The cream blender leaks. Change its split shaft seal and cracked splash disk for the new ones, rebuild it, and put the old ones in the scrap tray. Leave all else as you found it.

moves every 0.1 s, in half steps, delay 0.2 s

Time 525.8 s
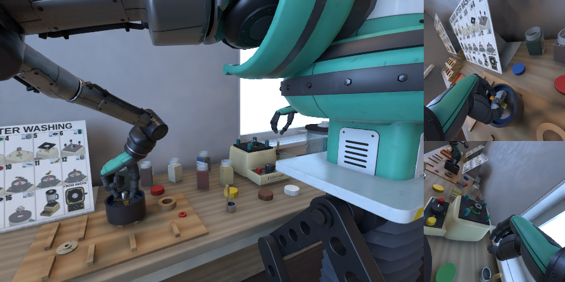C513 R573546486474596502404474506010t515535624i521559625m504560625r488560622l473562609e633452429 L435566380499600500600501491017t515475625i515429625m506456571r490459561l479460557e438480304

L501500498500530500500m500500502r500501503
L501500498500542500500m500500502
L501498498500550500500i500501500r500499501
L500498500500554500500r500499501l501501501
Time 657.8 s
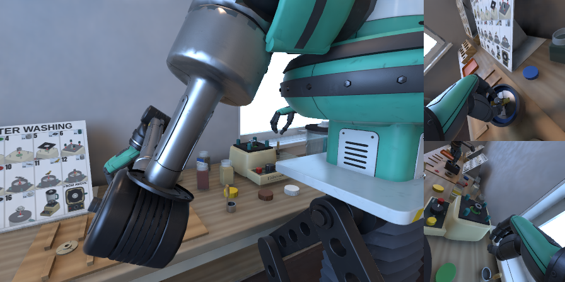C513 R573546486474596502404474506010t515535624i521559625m504560625r488560622l473562609e633453429 L435565381499600500597501524013t516472624i515434626m507455565r490458559l478459554e475534304

Li500499499m500500504r500500502l500501503
Lm500500502r500500502
Lm500500502l501500502
Lm500500502r500500502
Lm500500502r500500502
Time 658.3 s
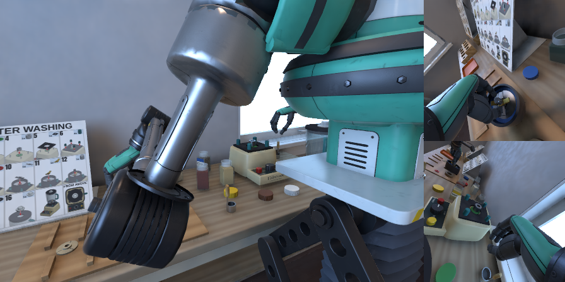C513 R573546486474596502404474506010t515535624i521559625m504560625r488560622l473562609e633453429 L435565381499600500597501524015t515474624i515432625m506456571r490459563l478460558e475534304

L500500500500502500500i500501500m500500502r500500502
L501500498500508500500r500500502l500501501
L501500498500520500500
L500498500500532500500m500501501
L499498502500542500500
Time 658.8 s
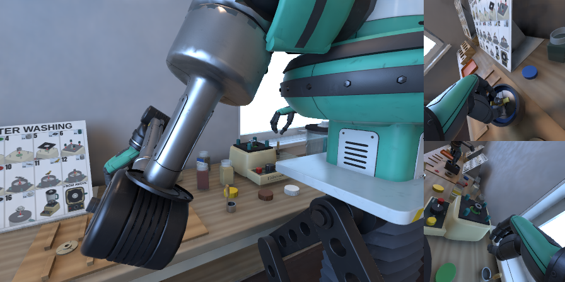C513 R573546486474596502404474506010t515535624i521559625m504560625r488560622l473562609e633453429 L435565380499600500598501518015t515474624i515433625m506456573r490459565l479461560e474534302

L500498500500546500500m500500501
L500498500500548500500
L500498500500548500500e480464452
L500500500500548500500r500501500
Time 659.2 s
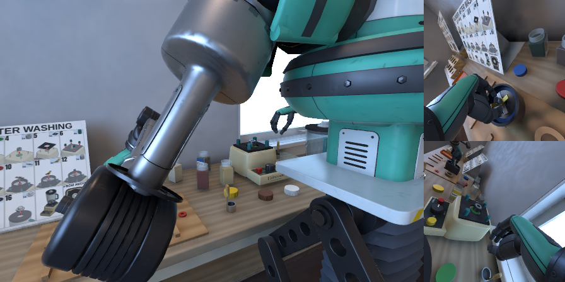C513 R573546486474596502404474506010t515535624i521559625m504560625r488560622l473562609e633453429 L435565381499600500599501483014t515474624i515433625m507456574r490459566l478461560e472529293

L500500500500548500500
L500498500500548500500
L500498500500548500500
L500498500501546498500
